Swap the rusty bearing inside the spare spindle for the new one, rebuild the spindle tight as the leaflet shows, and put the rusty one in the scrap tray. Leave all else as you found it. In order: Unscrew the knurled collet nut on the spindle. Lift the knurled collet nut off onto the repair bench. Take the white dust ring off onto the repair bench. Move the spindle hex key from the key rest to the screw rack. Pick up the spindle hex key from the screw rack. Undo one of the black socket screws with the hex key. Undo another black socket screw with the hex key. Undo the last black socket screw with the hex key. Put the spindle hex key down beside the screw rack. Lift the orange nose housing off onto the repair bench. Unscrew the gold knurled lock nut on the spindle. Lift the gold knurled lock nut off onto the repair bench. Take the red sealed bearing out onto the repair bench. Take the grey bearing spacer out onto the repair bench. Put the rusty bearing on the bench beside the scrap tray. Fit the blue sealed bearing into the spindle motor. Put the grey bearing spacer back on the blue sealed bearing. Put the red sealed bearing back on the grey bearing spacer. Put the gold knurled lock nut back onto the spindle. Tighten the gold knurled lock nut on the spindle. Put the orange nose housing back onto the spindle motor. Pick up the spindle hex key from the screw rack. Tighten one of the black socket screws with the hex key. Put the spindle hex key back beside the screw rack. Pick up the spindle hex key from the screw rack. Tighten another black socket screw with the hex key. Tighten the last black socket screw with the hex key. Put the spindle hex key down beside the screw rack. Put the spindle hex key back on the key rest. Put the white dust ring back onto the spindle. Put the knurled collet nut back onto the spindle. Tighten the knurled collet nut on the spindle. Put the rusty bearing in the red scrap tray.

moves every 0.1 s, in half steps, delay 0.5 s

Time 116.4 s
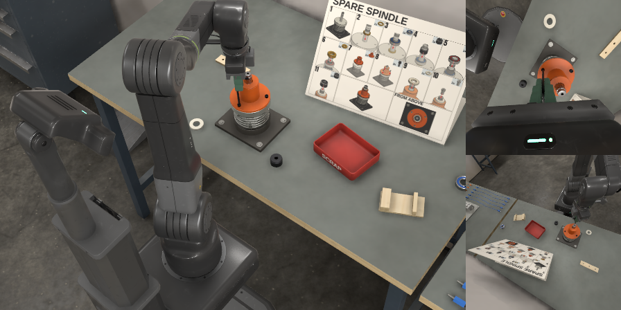C551 R480790536500600500517500598004e448694458

hold
hold
R499506498
R499512498500492500500
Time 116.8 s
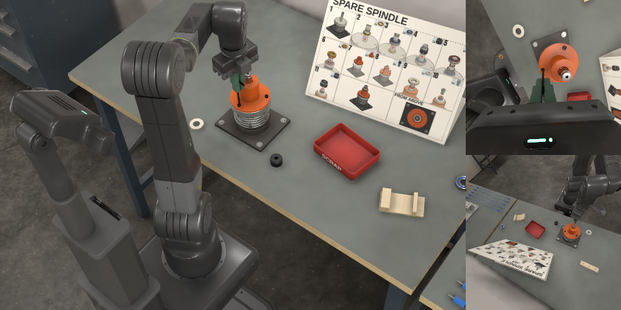C551 R480790535500600501583500555004e448694456

R503510500501452502500
R504504502501408502500
R503500503500386500500
R501500504500382500500
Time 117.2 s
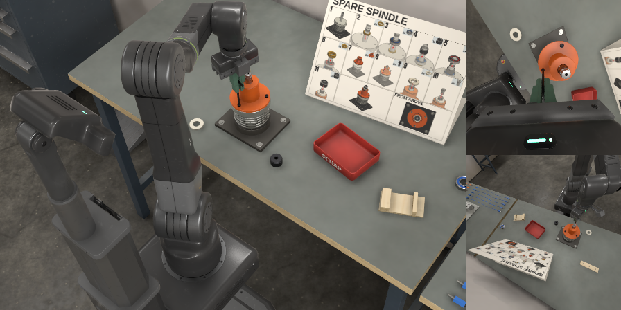C551 R480790535500600501586500551004e448694456

R501500504500380500500
R500500503500382500500
R498500504500382500500
R497500503500382500500
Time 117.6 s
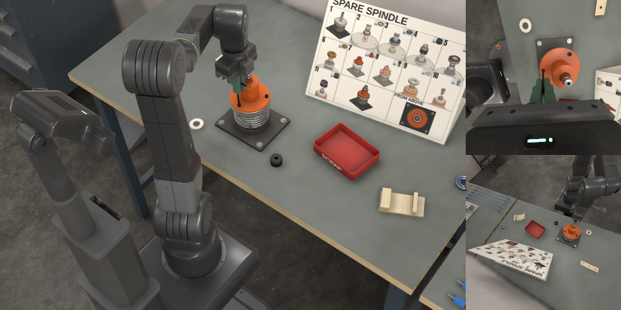C551 R480792535499600501555500584004e448694457

R497500503500380500500
R496500501500380500500
R496500501498382501500
R494500500498382501500
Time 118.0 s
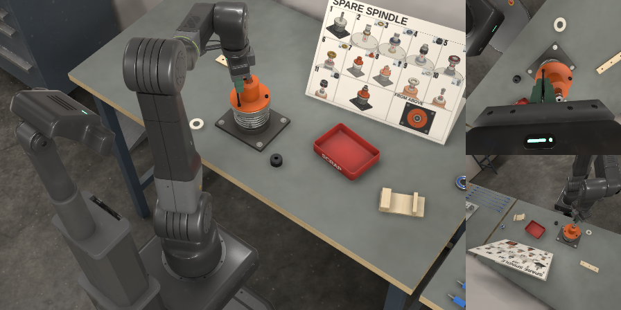C551 R480792536499600500470500595004e448694459

R495500497500382500500
R495500497500382500500
R496500495498382501500
R496500495498382501500
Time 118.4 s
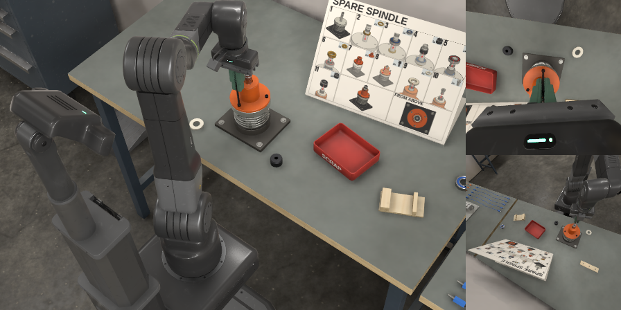C551 R480792537500600499407500537004e448694459

R498500494500382500500
R498500494500380500500
R499500493500380500500
R499500493500382500500
